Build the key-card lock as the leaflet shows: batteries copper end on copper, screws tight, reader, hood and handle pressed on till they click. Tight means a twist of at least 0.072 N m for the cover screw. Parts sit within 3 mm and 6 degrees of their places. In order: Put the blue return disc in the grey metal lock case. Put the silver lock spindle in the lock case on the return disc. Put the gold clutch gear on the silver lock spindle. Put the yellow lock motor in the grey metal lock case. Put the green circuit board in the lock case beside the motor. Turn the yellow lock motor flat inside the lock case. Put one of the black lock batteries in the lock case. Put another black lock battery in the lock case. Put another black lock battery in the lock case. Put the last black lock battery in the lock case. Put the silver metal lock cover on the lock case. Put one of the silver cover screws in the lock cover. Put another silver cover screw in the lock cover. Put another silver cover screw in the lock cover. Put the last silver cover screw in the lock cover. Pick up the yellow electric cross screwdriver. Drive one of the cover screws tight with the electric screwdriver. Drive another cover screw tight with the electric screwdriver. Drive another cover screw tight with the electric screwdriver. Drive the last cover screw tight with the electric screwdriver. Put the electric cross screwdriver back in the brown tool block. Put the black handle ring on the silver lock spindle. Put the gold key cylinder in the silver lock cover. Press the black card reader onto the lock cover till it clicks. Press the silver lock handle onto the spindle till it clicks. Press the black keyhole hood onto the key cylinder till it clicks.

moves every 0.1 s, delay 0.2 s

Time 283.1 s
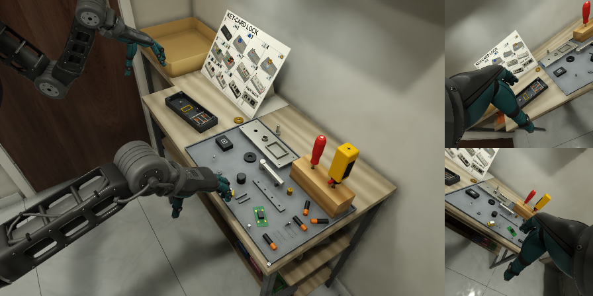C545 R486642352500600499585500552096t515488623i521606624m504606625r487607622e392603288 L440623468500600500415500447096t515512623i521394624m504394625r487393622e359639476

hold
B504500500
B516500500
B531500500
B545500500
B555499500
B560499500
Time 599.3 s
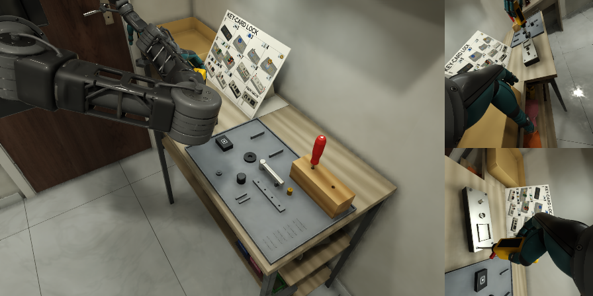C545 R479640472549586487519504598035t519520624i520571625m503570625r488569621e484592370 L410656570500600500416500554096t515512623i521394624m504394625r487393622e311581559

R501499500500499500500
hold
hold
Rt500535488i500479494
R500498501
R502491504501503500500
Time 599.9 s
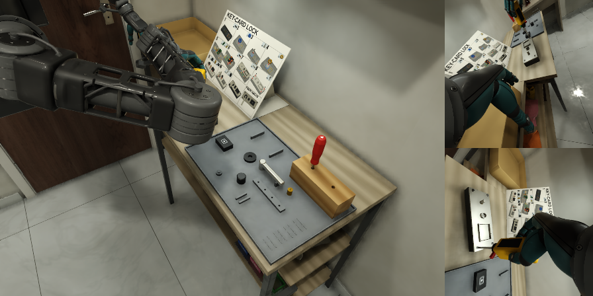C545 R479640472549586487517504598035t519520624i520571625m504570625r488569621e485591369 L410656570500600500416500554096t515512623i521394624m504394625r487393622e311581559

R504484507501507499500t499535488
R507484512501513499500
R509490516501517499500
R510494517501519498500
R509496515500518498500t498535488
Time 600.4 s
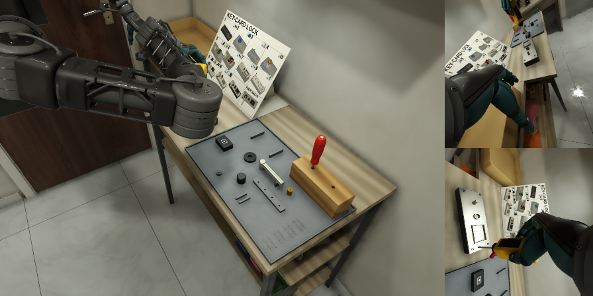C545 R481635476547586481534503594035t518520624i521571626m504570625r488569621e485591378 L410656570500600500416500554096t515512623i521394624m504394625r487393622e311581559

R505500510500511499500
R502503505500504499500
R501504501500501499500
hold
Rt498535488
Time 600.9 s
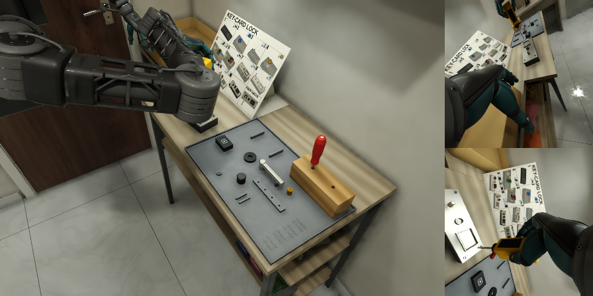C545 R484635480544585473550502587036t517520624i521571626m504570625r488570621e484593387 L410656570500600500416500554096t515512623i521394624m504394625r487393622e311581559

hold
hold
hold
hold
R505500501
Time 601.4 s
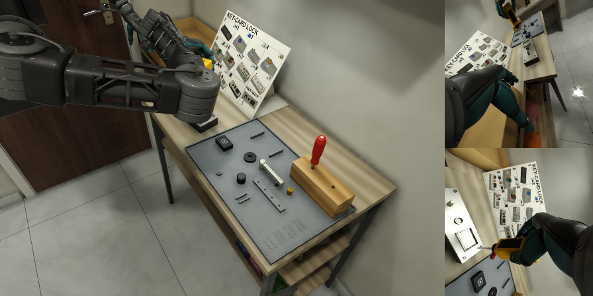C545 R484635480544585473550502587036t516520624i521571625m504571625r488570621e484593387 L410656570500600500416500554096t515512623i521394624m504394625r487393622e311581559

R510501503
R512502504e501497500
R511502503t498535488e501496500
R508503502
R506504501
R503505500
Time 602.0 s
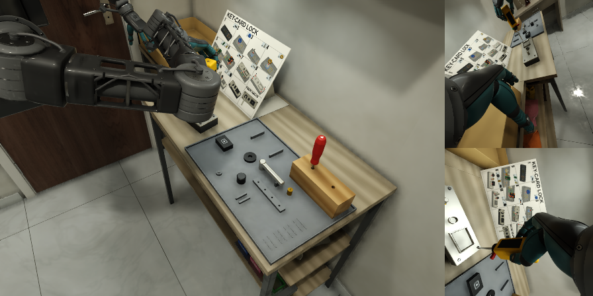C545 R488636481544585473550502587036t515520624i521571625m504571625r488570621e485592387 L410656570500600500416500554096t515512623i521394624m504394625r487393622e311581559

R502503500
R502502500
R502502501
R501505500
R500507500
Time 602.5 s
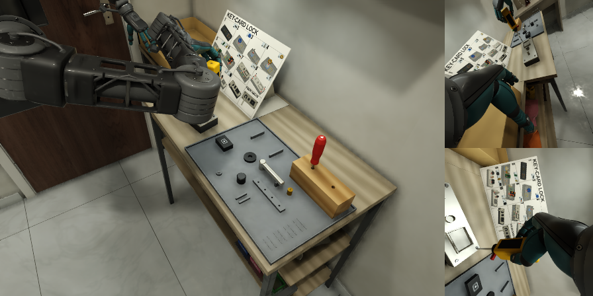C545 R490638481544585473550502587036t514520624i521571625m504571625r488571622e484593386 L410656570500600500416500554096t515512623i521394624m504394625r487393622e311581559

hold
Rt503535489
hold
Rt505535489
hold
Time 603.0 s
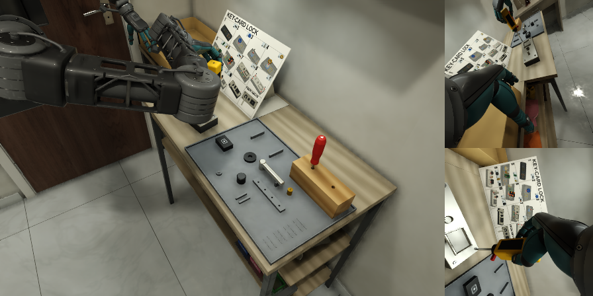C545 R490639482545585474550501587036t512519624i521570625m504571625r487572622e484593387 L411656571500600500416500554096t515512623i521394624m504394625r487393622e311581559

hold
hold
R498505498
R497505498
Rt505536488i499482494
